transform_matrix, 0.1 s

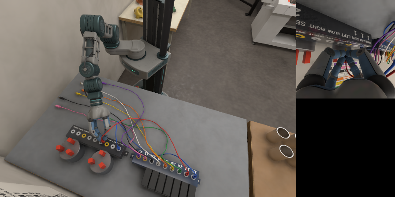R 635 337 95, 48 66 -58, -35 75 57, 7, tips 0 -12 157, 13 0 158, 0 14 158, -14 0 158. Base. Camera 672 662 806, -42 -36 -83, -67 74 2
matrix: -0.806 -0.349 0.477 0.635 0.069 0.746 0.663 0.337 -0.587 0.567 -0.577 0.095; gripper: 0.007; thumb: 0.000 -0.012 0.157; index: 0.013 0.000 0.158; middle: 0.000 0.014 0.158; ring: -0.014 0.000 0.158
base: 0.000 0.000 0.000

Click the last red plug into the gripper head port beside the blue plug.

matrix: -0.804 -0.351 0.480 0.623 0.071 0.745 0.663 0.362 -0.590 0.568 -0.574 0.091; gripper: 0.000; index: 0.012 0.000 0.157; middle: 0.000 -0.015 0.139; ring: 0.015 0.000 0.139
